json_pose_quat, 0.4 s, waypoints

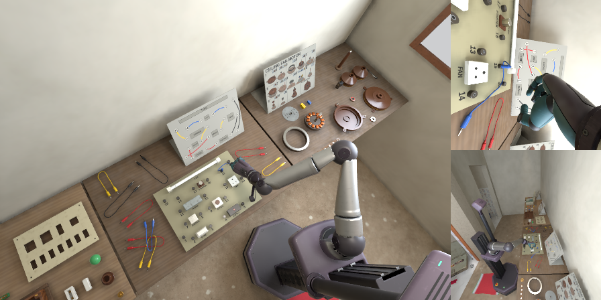R 551 247 135, 61 -39 -70, 54 84 0, 11, tips 17 28 106, 17 66 108, 6 43 74, -10 41 66, -22 40 59. Base. Camera 186 567 1323, 36 -20 -91, -30 -95 9
{"arm": {"position": [0.551, 0.247, 0.135], "rotation": [0.375, 0.260, 0.883, -0.109], "gripper": 0.011, "thumb": [0.017, 0.028, 0.106], "index": [0.017, 0.066, 0.108], "middle": [0.006, 0.043, 0.074], "ring": [-0.010, 0.041, 0.066], "little": [-0.022, 0.040, 0.059]}, "base": [0.000, 0.000, 0.000]}

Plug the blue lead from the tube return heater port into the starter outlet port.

{"arm": {"position": [0.546, 0.217, 0.128], "rotation": [0.319, 0.451, 0.814, -0.178], "gripper": 0.012, "index": [0.018, 0.066, 0.107], "middle": [0.006, 0.044, 0.074], "little": [-0.022, 0.039, 0.058]}}
